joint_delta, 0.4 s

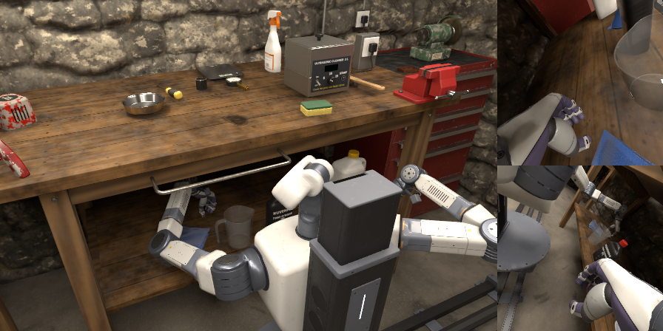R joints 81 137 -71 136 136 -76 -63, 198 -394 621, 0 -2 -100, 50 87 -1, 30, tips 15 24 125, 21 70 126, 4 69 125, -13 70 121, -28 72 109. L joints 69 22 -53 64 75 -78 -29, 672 107 505, -6 9 -99, -47 88 11, 30, tips 15 -24 124, 21 -69 126, 4 -69 125, -13 -70 122, -28 -72 109. Torso joints 244. Base. Camera -575 456 1477, 79 -35 -50, -41 -91 -2

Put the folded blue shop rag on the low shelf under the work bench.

R500500500500500500500499t500500500i500501500r500500500l500500500 L503530469588430492721500t500500500i500500500m500500500r500500500l500500500 B500500500
